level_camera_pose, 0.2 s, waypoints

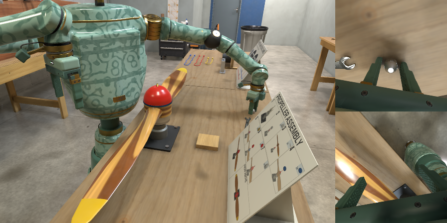R -280 265 620, 0 100 0, -73 0 69, 110. L 459 560 1145, 0 100 0, 69 0 72, 38. Base. Camera 1433, 0 44 90, 100 0 0
R430566405500600500427500569110 L615640536500600500569500572038 B500500500

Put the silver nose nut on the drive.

L615640536500600500569500572014
